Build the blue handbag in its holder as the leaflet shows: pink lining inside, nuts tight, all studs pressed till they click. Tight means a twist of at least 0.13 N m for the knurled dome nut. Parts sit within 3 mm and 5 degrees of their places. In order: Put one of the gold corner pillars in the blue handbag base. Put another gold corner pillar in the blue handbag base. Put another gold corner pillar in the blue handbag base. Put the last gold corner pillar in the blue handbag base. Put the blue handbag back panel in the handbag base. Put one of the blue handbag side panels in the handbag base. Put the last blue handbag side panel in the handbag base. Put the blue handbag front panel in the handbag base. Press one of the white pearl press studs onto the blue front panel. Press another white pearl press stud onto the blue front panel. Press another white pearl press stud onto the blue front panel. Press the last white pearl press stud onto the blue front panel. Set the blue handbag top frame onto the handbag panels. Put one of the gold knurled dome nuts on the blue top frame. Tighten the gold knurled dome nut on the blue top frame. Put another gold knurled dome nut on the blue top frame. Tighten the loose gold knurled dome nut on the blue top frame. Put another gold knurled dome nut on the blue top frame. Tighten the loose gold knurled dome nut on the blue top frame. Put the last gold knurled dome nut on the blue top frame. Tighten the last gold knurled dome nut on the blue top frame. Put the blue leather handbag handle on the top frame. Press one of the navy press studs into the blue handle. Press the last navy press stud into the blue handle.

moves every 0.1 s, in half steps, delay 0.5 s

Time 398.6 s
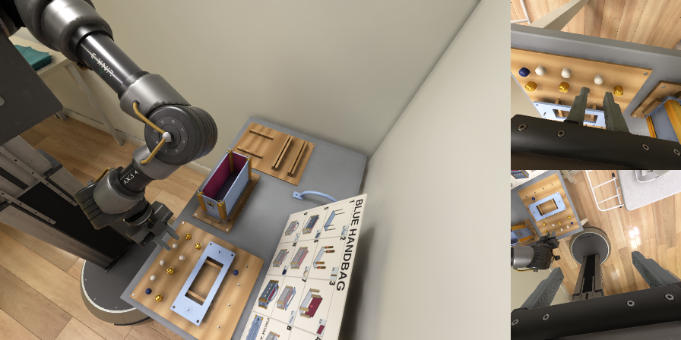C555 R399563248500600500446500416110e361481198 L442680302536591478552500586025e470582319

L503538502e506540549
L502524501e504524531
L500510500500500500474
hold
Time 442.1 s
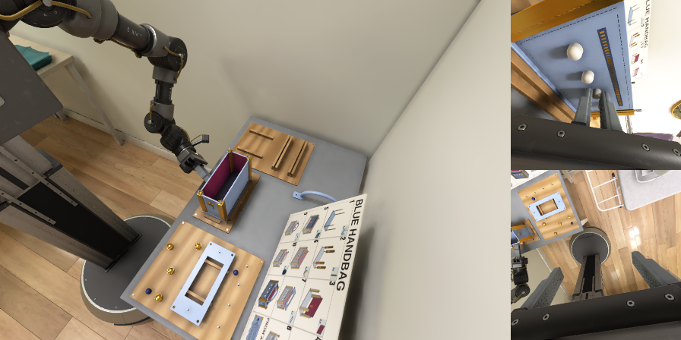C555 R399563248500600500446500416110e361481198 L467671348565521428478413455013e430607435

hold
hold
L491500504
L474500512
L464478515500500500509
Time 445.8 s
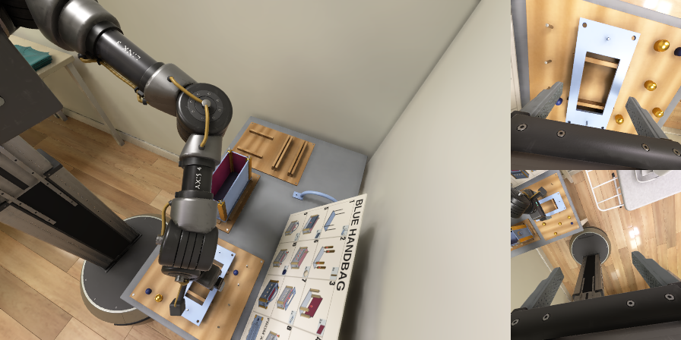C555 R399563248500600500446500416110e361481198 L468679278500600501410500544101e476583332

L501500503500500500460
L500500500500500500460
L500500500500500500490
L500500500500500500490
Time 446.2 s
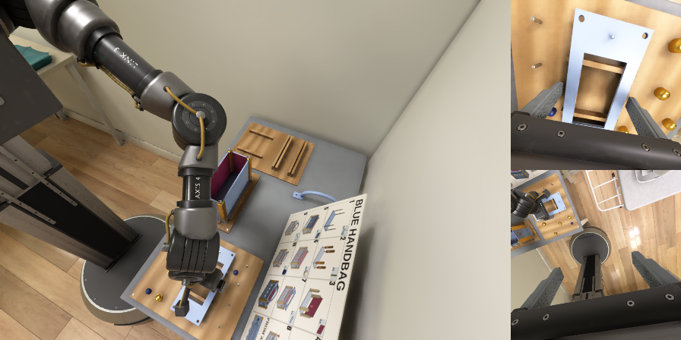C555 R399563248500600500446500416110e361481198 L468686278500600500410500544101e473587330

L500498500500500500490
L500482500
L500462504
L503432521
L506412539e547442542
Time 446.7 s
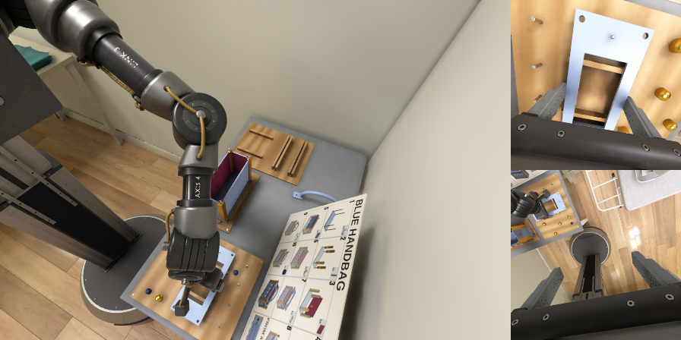C555 R399563248500600500446500416110e361481198 L468686278500600500410500544089e473587331

L511398557e558408547
L512396570e558390551
L511394576e550390558
L511396579e542392565
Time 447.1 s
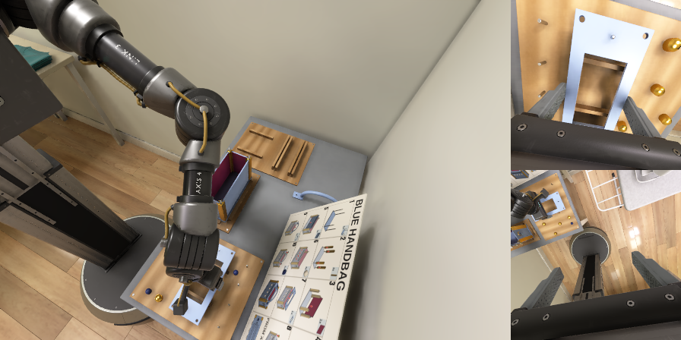C555 R399563248500600500446500416110e361481198 L468679279501600500410501544089e477584334

L513412584e532408573
L515430595e526430590
L518460609e517462606
L519484622e510482618
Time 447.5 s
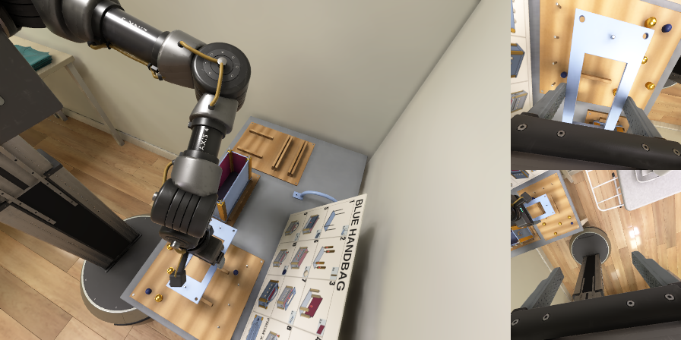C555 R399563248500600500446500416110e361481198 L470661290501600499410501544089e485570341

L521506627e502496627
L519520626e492510631
L519526619e484512625
L517530611e477512614
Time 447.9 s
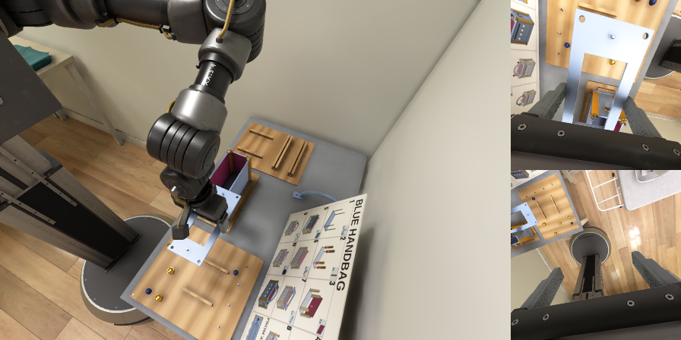C555 R399563248500600500446500416110e361481198 L473644310501600500410501544089e493550362

L514526582
L509518556
L504508527
hold
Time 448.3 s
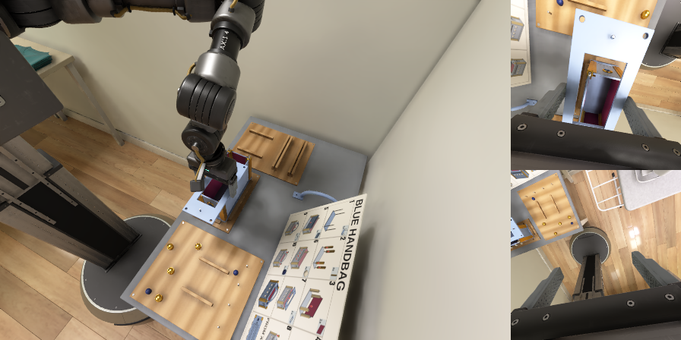C555 R399563248500600500446500416110e361481198 L477646333500600500410500544089e493550381

hold
hold
hold
L502510501
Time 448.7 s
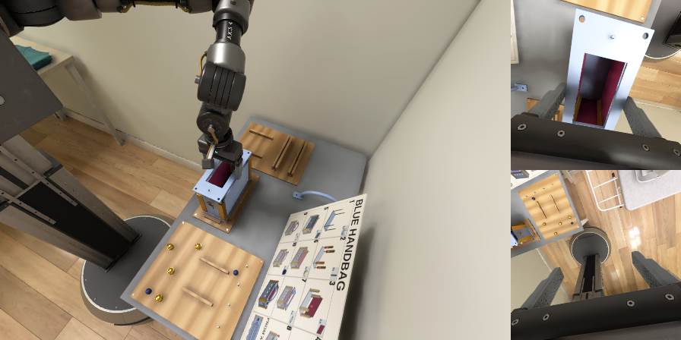C555 R399563248500600500446500416110e361481198 L480651348500600500410500544089e489552400

L503520502
L502524501
L500520500
L498520499
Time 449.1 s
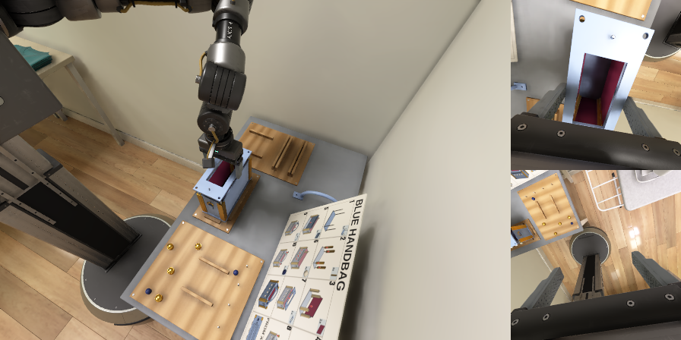C555 R399563248500600500446500416110e361481198 L480651348500600500410500544089e489553401

L500520500
L500514500
hold
hold
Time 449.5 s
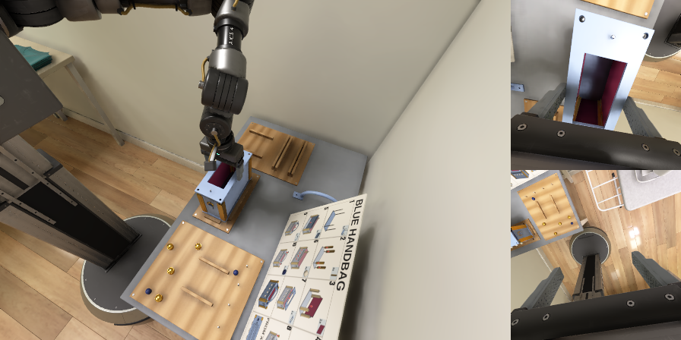C555 R399563248500600500446500416110e361481198 L480655349500600500410500544089e489554401

L500502500500500500515
hold
hold
hold
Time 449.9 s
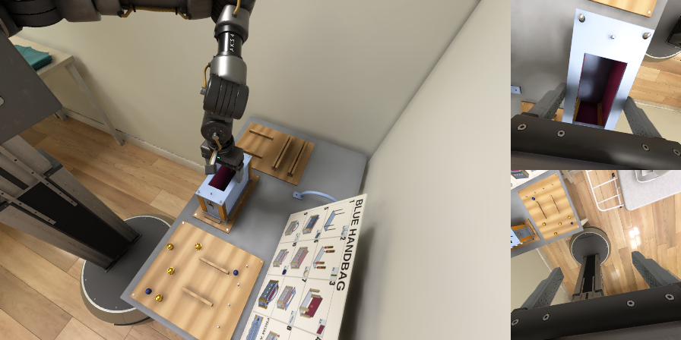C555 R399563248500600500446500416110e361481198 L480658349500600500410500544089e489557400

hold
hold
L498490499
L500472500
L489458488500500500492
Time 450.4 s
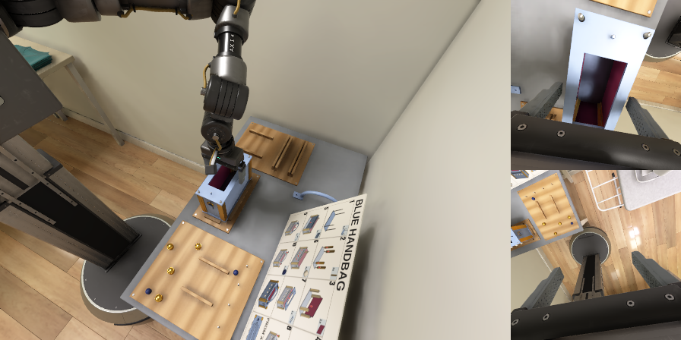C555 R399563248500600500446500416110e361481198 L480658349500600500410500544104e489557400

L468458468
L446470439500500500479e521488426
L428486416e524500385
L418500405500498500486
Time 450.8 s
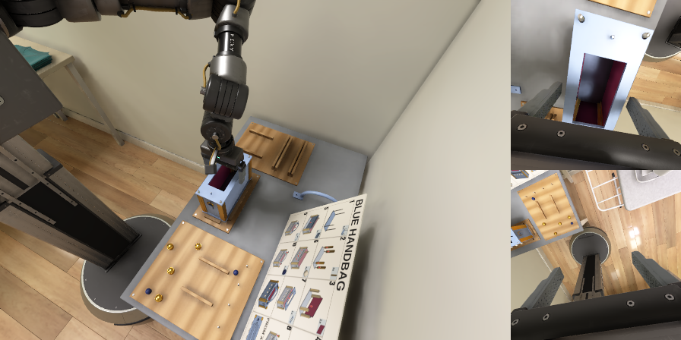C555 R399563248500600500446500416110e361481198 L480657349500600500410500544104e489557400

L413512402500494500500
L416528408502482501486
L422544417500468500500
L430564427499450502487
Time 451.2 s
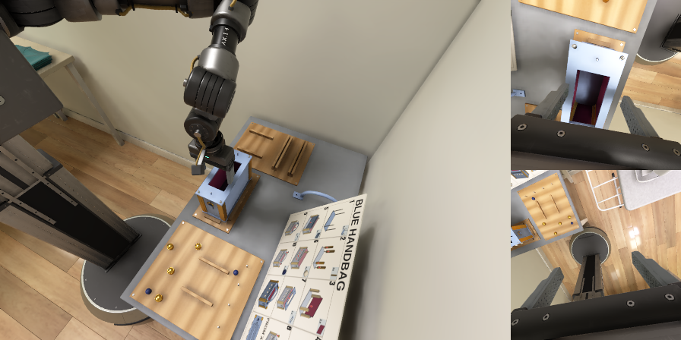C555 R399563248500600500446500416110e361481198 L473650341501600500410501543083e491553394

L437584431499434502500e463580410
L446592437499430502489e458582425
L448590443500432500500
L458574454498442499497
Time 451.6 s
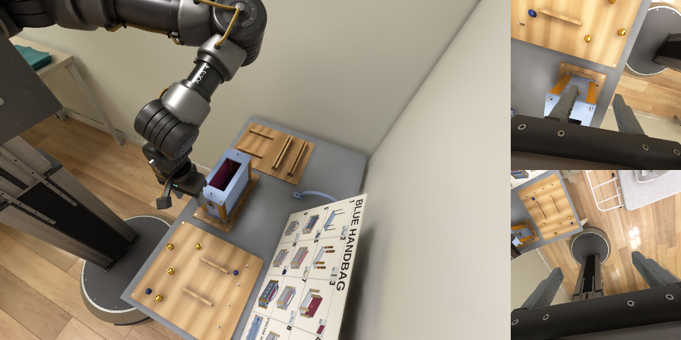C555 R399563248500600500446500416110e361481198 L456653321501600501407500536056e493558366

L471550467498460499500
L483528482497476501500
hold
hold
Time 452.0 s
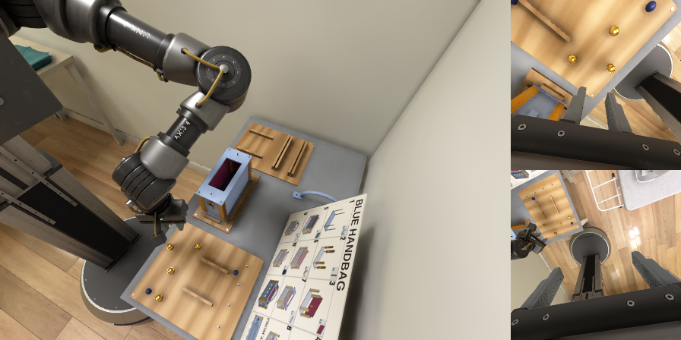C555 R399563248500600500446500416110e361481198 L444670308500600501400500493032e486573346

L503500499
hold
L500502500
L500516500
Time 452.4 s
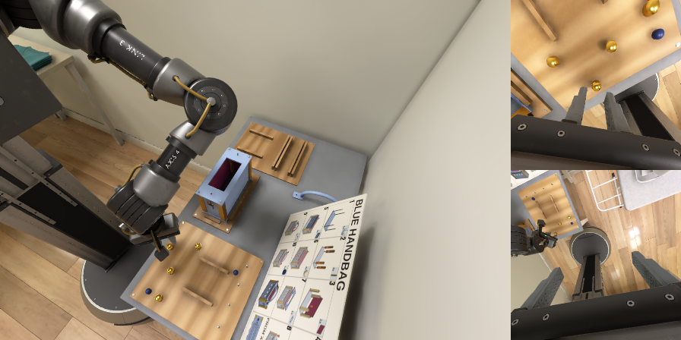C555 R399563248500600500446500416110e361481198 L438679302500600500405500467029e479584339

L500532500
L500542500
L500542500
L500526500
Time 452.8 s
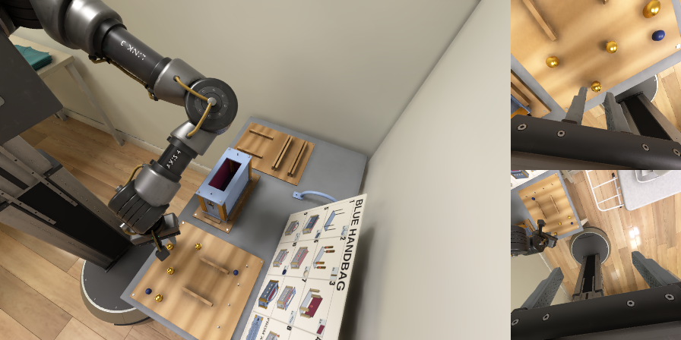C555 R399563248500600500446500416110e361481198 L438680302500600500405500467029e479585340

L498510499500500500471
hold
L500500500
hold
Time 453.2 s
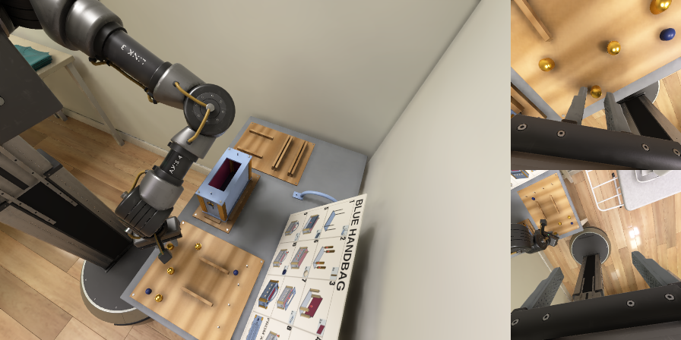C555 R399563248500600500446500416110e361481198 L438686302500600500405500467029e477588341

L501496503
L499482502
L502464504e513472494
L513440520
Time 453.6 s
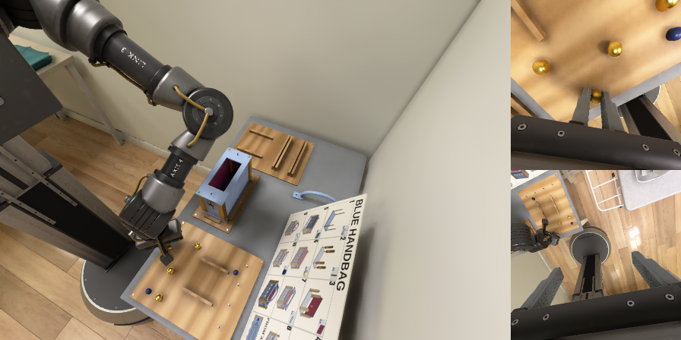C555 R399563248500600500446500416110e361481198 L438688301500600500405500467017e476590341

L525420542
L537408561
L543406570e548418562
L544406573e546398558
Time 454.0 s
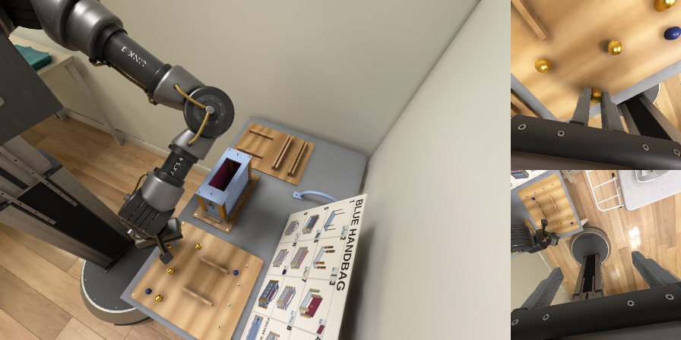C555 R399563248500600500446500416110e361481198 L438685302500600500405500467017e478588341

L542406572e539398565
L544410576503494499500e532412584
L546420580503486499500e522426602
L552442586502474501500e511440621
